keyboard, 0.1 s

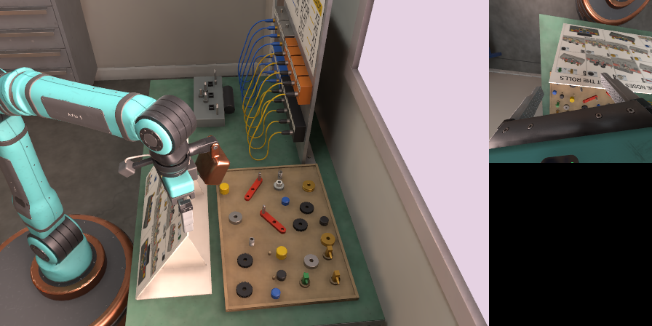R -128 711 574, 0 100 0, -44 0 90, 110. Base. Camera 1018, 1 71 70, 100 -2 0

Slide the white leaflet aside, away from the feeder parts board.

B 14 19 0.0
